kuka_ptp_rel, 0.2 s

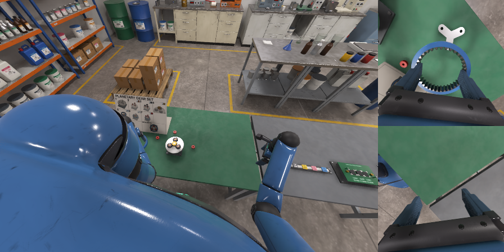R joints -4 21 94 3 -112 97, 561 -169 210, 6 6 -100, 100 -2 6, 94. L joints 62 8 96 0 -105 -9, 268 577 123, 0 0 -100, -81 59 0, 85. Torso joints 811. Base. Camera 93 40 907, 50 31 -81, 53 -85 0

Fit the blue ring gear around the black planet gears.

L: PTP_REL {A1 -6.30, A2 -2.58, A3 5.87, A4 -0.34, A5 -3.16, A6 0.48}
L: GRIP(93.9)
